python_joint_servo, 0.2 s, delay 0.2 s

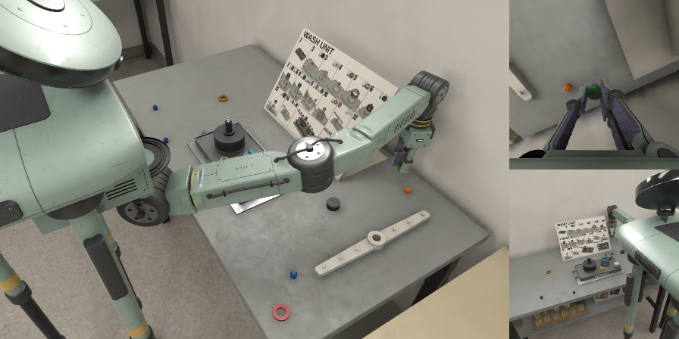R joints 31 99 -87 41 -87 99 -142, 904 -130 58, 0 0 -100, 47 88 0, 21. Torso joints 616. Base. Camera 134 -634 824, 36 63 -69, 87 -50 0
arm.servo_j([0.548, 1.731, -1.510, 0.710, -1.514, 1.729, -2.476])
arm.gripper.move(0.021)
torso.move(0.616)
base.move(0.000, 0.000, 0.000)

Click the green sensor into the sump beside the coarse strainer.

arm.servo_j([0.540, 1.741, -1.508, 0.693, -1.512, 1.741, -2.484])
arm.gripper.move(0.014)
